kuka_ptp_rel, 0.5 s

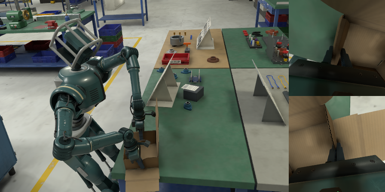R joints 67 69 -87 118 -118 64 -139, 428 -286 24, 29 7 -95, 22 -97 0, 3. L joints 122 -19 -140 93 -42 38 -95, 378 -72 47, 0 -2 -100, 22 -97 2, 26. Torso joints 365. Base. Camera 748 -1329 986, -23 86 -46, 97 21 -8

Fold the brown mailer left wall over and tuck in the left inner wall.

R: PTP_REL {A1 -0.05, A2 0.00, A3 -0.03, A4 0.00, A5 -0.08, A6 -0.06, A7 0.04}
R: GRIP(0.0)
L: PTP_REL {A1 -0.95, A2 1.28, A3 1.63, A4 -0.07, A5 -3.65, A6 2.70, A7 2.48}
L: GRIP(17.0)
